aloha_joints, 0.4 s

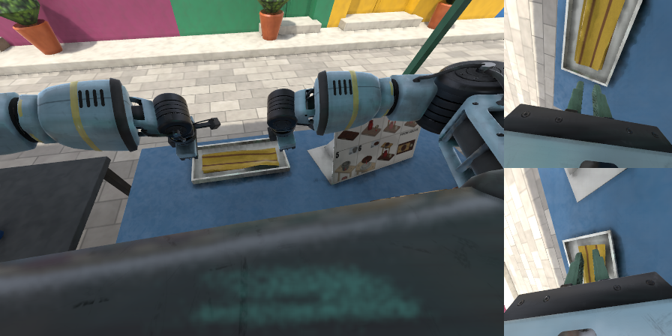R joints 106 33 -105 106 64 -87 -12, 509 -190 160, 33 -27 -91, -94 -1 -34, 18. L joints 111 28 -108 104 -110 72 -9, 516 120 165, 34 5 -94, -94 0 -34, 18. Torso joints 485. Base. Camera 126 -11 596, 56 -9 -83, -16 -99 0
[1.930, 0.493, -1.889, 1.809, -1.924, 1.264, -0.152, 0.16, 1.849, 0.579, -1.824, 1.845, 1.112, -1.513, -0.201, 0.16, 0.485, 0.000, 0.000, 0.000]

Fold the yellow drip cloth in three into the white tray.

done
